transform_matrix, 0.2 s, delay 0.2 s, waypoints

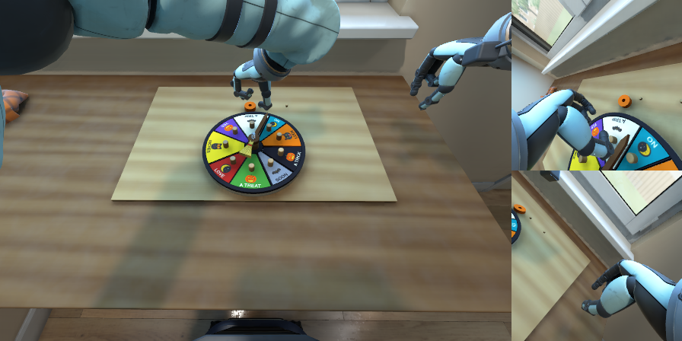R 579 -292 923, 0 0 -100, 100 0 0, 14, tips 13 21 105, 13 58 106, 5 37 62. L 637 9 859, -1 0 -100, -57 -82 0, 21, tips 14 -16 91, 14 -62 91, 5 -37 62. Base. Head 0 35. Camera 266 -2 1160, 55 0 -84, 0 -100 0
right matrix: -0.005 1.000 0.003 0.579 1.000 0.005 0.005 -0.292 0.005 0.003 -1.000 0.923; gripper: 0.014; thumb: 0.013 0.021 0.105; index: 0.013 0.058 0.106; middle: 0.005 0.037 0.062
left matrix: 0.824 -0.566 -0.007 0.637 -0.566 -0.824 0.000 0.009 -0.006 0.004 -1.000 0.859; gripper: 0.021; thumb: 0.014 -0.016 0.091; index: 0.014 -0.062 0.091; middle: 0.005 -0.037 0.062
base: 0.000 0.000 0.000
head: 0.001 0.619

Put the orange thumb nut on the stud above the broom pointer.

right matrix: -0.007 1.000 0.003 0.580 1.000 0.007 0.002 -0.293 0.002 0.003 -1.000 0.922; middle: 0.005 0.037 0.061
left matrix: 0.845 -0.534 -0.003 0.693 -0.534 -0.845 -0.004 0.013 0.000 0.005 -1.000 0.845; middle: 0.005 -0.037 0.063
base: 0.000 0.000 -0.001
